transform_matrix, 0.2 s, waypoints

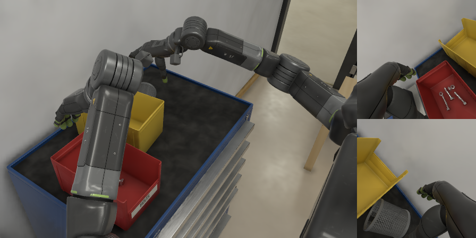R 671 -259 147, 23 -6 -97, 93 30 20, 96, tips 15 -12 123, 21 106 124, 4 106 126, -13 107 122, -28 103 103. L 552 103 244, 0 0 -100, -100 0 0, 96, tips 15 12 123, 21 -106 124, 4 -106 125, -13 -107 122, -28 -104 102. Camera 109 476 770, 38 -64 -66, -84 -54 4
right matrix: -0.282 0.931 0.231 0.671 0.951 0.303 -0.061 -0.259 -0.127 0.202 -0.971 0.147; gripper: 0.096; thumb: 0.015 -0.012 0.123; index: 0.021 0.106 0.124; middle: 0.004 0.106 0.126; ring: -0.013 0.107 0.122; little: -0.028 0.103 0.103
left matrix: -0.001 -1.000 -0.002 0.552 -1.000 0.001 0.001 0.103 -0.001 0.002 -1.000 0.244; gripper: 0.096; thumb: 0.015 0.012 0.123; index: 0.021 -0.106 0.124; middle: 0.004 -0.106 0.125; ring: -0.013 -0.107 0.122; little: -0.028 -0.104 0.102

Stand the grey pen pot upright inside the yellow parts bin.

right matrix: -0.345 0.889 0.299 0.670 0.924 0.379 -0.060 -0.249 -0.167 0.256 -0.952 0.121; little: -0.028 0.105 0.103
left matrix: -0.001 -1.000 -0.001 0.552 -1.000 0.001 0.001 0.104 -0.001 0.001 -1.000 0.244
